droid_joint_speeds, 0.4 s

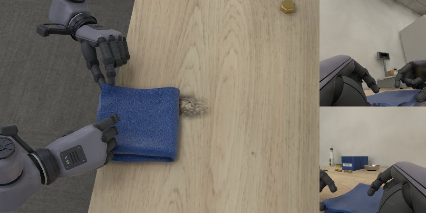R joints 3 -5 81 71 -46 -46, 506 -25 39, 18 75 -64, 87 19 46, 24, tips 15 19 124, 23 74 126, 5 43 74, -11 40 66, -27 37 59. L joints 5 7 64 122 -54 -93, 490 85 36, 40 -80 -45, -65 11 -76, 12, tips 15 -27 125, 22 -66 126, 5 -44 74, -11 -40 66, -27 -37 59. Torso joints 648. Base. Camera 726 -521 918, -11 53 -84, 98 17 -2

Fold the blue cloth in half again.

[0.00, 0.00, 0.00, 0.00, 0.00, 0.00, 0.75, 0.000, 0.000, 0.000, 0.000, 0.000, 0.000, 0.000, 0.000, 0.000, 0.000, 0.000, 0.000, 0.000, 0.000, 0.000, -0.14, 0.07, 0.15, 0.05, 0.00, 0.02, 0.87, 0.000, 0.000, 0.000, 0.000, 0.000, 0.000, 0.000, 0.000, 0.000, 0.000, 0.000, 0.000, 0.000, 0.000, 0.000, 0.000, 0.000, 0.000, 0.000]
